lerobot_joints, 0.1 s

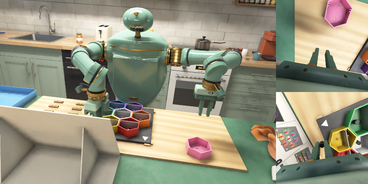R joints 114 3 -102 42 -110 108 102, 664 -71 84, 0 0 -100, -99 14 0, 15. L joints 127 61 -106 98 138 -114 73, 525 359 116, 0 0 -100, 0 -100 0, 22. Torso joints 207. Base. Camera 1271 144 531, -90 -9 -42, -13 99 6
{"right_j1.pos": 113.6, "right_j2.pos": 2.7, "right_j3.pos": -102.0, "right_j4.pos": 42.0, "right_j5.pos": -110.0, "right_j6.pos": 108.2, "right_j7.pos": 101.6, "right_grip.pos": 14, "left_j1.pos": 127.1, "left_j2.pos": 61.1, "left_j3.pos": -105.8, "left_j4.pos": 97.7, "left_j5.pos": 138.5, "left_j6.pos": -113.5, "left_j7.pos": 72.9, "left_grip.pos": 20, "t1.pos": 207.5, "forward.pos": 0.0, "left.pos": 0.0, "turn_left.pos": 0.0}

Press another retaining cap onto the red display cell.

{"right_j1.pos": 114.9, "right_j2.pos": 0.8, "right_j3.pos": -102.5, "right_j4.pos": 43.6, "right_j5.pos": -108.6, "right_j6.pos": 108.6, "right_j7.pos": 87.5, "right_grip.pos": 0, "left_j1.pos": 127.0, "left_j2.pos": 61.1, "left_j3.pos": -105.8, "left_j4.pos": 97.7, "left_j5.pos": 138.5, "left_j6.pos": -113.5, "left_j7.pos": 72.9, "left_grip.pos": 20, "t1.pos": 207.5, "forward.pos": 0.1, "left.pos": 0.0, "turn_left.pos": 0.0}
